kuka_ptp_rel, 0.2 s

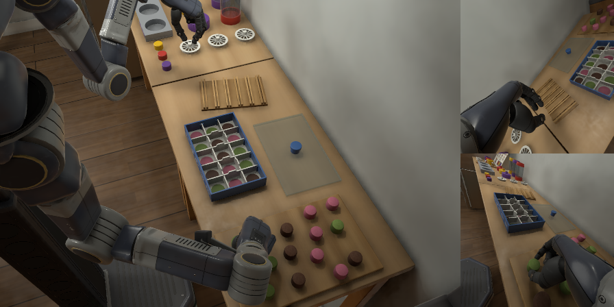R joints 0 7 35 87 41 -101 -69, 375 -224 39, -19 28 -94, 70 71 7, 12, tips 15 28 124, 15 67 125, 6 43 72, -10 40 64, -22 39 58. L joints 19 19 22 117 27 -112 -45, 400 325 211, 0 0 -100, -94 33 0, 13, tips 15 -33 124, 24 -61 126, 6 -61 126, -10 -40 66, -22 -39 59. Torso joints 726. Base. Camera 249 -578 852, 18 59 -79, 96 -29 0

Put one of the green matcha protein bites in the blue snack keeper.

R: PTP_REL {A1 0.08, A2 0.47, A3 -0.10, A4 2.55, A5 0.14, A6 -2.22, A7 1.99}
R: GRIP(0.0)
R: SET_little({little_x 0.7, little_y 0.0, little_z -1.2})
L: GRIP(13.2)
